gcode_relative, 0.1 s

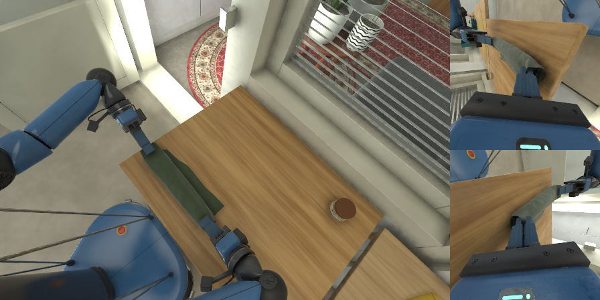R 358 -142 43, 0 84 -54, 0 54 84, 7. L 357 139 44, 0 -84 -54, 0 54 -84, 2. Base. Camera 293 -200 679, 35 27 -90, 76 -65 9

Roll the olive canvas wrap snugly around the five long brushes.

T1 G91 G1 X0.0 Y0.0 Z0.0 A0.0 B0.0 C0.0 S7.7
T2 G91 G1 X0.0 Y0.0 Z0.0 A0.0 B0.0 C0.0 S0.3
